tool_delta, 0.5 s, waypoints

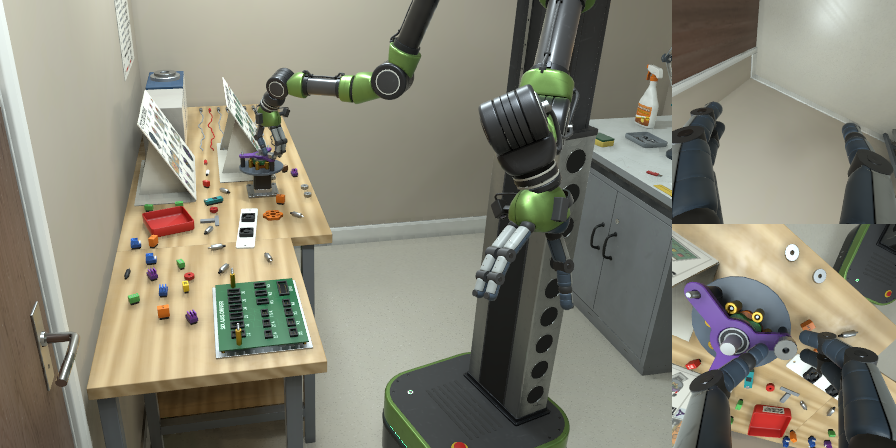R -200 701 1976, 5 100 -4, 76 -7 -64, 34, tips 0 -26 145, 12 25 147, -12 25 146. L 264 470 763, -15 88 -46, 87 33 35, 126, tips 0 75 145, 12 -74 147, -12 -74 147. Base. Camera 1654, 0 43 90, 100 -1 0

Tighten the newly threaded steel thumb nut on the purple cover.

R500501500500500500487t500507500i500492500m500494500 L500500500 B500500500
